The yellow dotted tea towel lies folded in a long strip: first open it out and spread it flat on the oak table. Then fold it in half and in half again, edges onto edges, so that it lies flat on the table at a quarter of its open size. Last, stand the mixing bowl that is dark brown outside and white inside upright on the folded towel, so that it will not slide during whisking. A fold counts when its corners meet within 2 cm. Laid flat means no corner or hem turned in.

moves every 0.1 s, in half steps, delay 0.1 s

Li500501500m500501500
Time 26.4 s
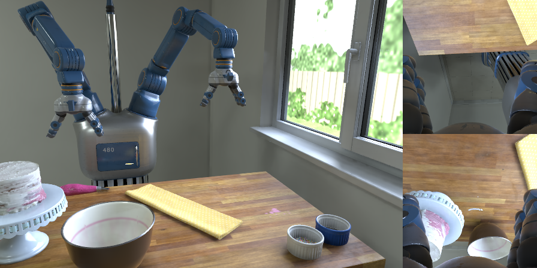C513 R400549472500600500597500526115t500428616i515570617m485570617e354458523 L519529510500600500403500474115t500572616i515429617m485429617e483452575

R505504503500498500500t500505500i500494500m500494500 L497508495500498500500t500495500i500506500m500506500
R514514509500494500500t500511500i500488500m500488500 L491520486500494500500t500488500i500512500m500512500
R523522516500492500500t500511500i500489500m500489500 L487530476500492500500t500488500i500511500m500511500
R526524518500490500500t500510499i500490499m500490499 L486534470500490500500t500490499i500511499m500511499
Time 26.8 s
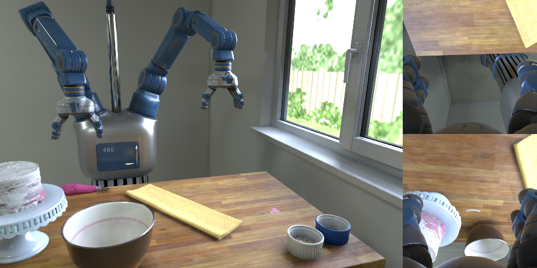C513 R402551473500600500596500528104t500435617i515562618m485562618e354459522 L518532508500600500404500472104t500564617i515438618m485438618e483453573

R530526519500488500500t500510499i500490499m500490499 L485540468500488500500t500490499i500511499m500511499
R534530522500488500500t500511500i500489500m500489500 L483544465498488500500t500489500i500511500m500511500
R538534523500488500500t500511500i500488500m500488500 L480548462498488500500t500488500i500512500m500512500
R539536526500486500500t500512500i500488500m500488500 L479552458500486498500t500488500i500512500m500512500
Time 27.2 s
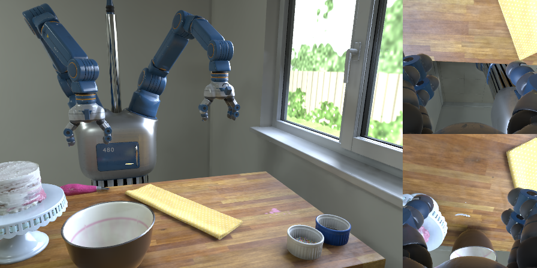C513 R409557478500600500593500536080t500448616i515550618m485550618e359461520 L514541500500600500407500464079t500552616i515450617m485450617e484457566

R539536526500484500500t500511500i500488500m500488500 L479554456500484498500t500488500i500512500m500512500
R541538526500484498500t500512500i500488500m500488500 L477554456498484500500t500488500i500512500m500512500
R541538528500484498500t500512500i500488500m500488500 L479554458498486500500t500488500i500512500m500512500
R543538528500484500500t500507500i500494500m500494500 L479556458500486500500t500497499i500502499m500502499
